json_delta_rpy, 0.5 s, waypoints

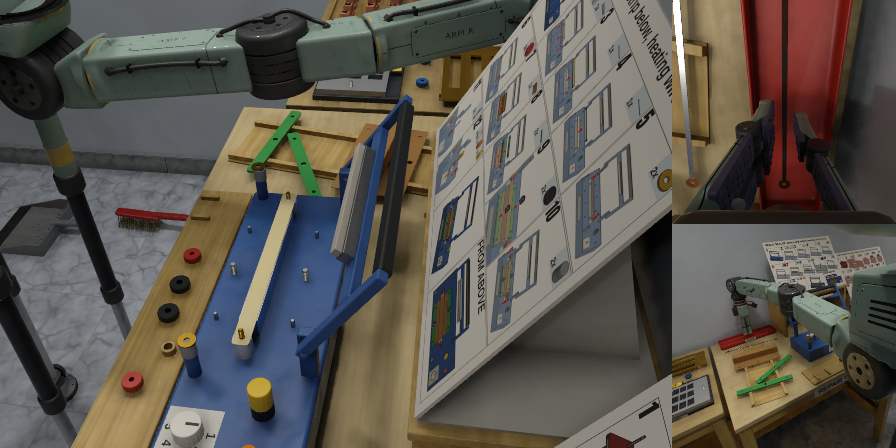R 928 83 56, 0 0 -100, 100 -1 0, 18. Base. Camera 793 -822 660, -13 76 -64, 99 14 -4

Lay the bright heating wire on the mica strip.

{"arm": {"position": {"x": -36.6, "y": 5.3, "z": 20.2}, "rotation": {"roll": 0.0, "pitch": 0.1, "yaw": -3.2}}, "base": {"forward": 0.0, "left": -0.1, "turn_left": 0.0}}
